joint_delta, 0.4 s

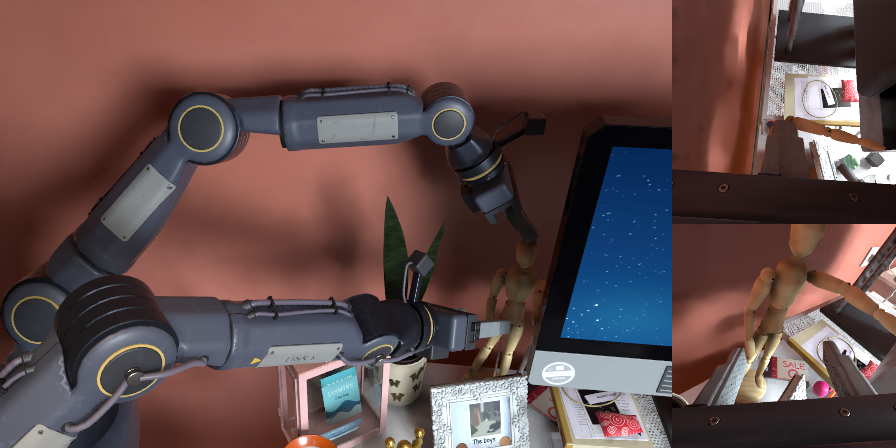R joints -45 71 -14 58 17 -3 -42, 666 280 966, 72 57 -39, 69 -62 37, 71. L joints 8 41 8 43 -22 57 -6, 726 350 1082, 61 0 -80, 0 -100 0, 0. Torso joints 455. Camera 539 -419 1597, -10 82 -56, 99 12 0

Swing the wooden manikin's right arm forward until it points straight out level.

R589550648404501555515500 L500502500499500501500501
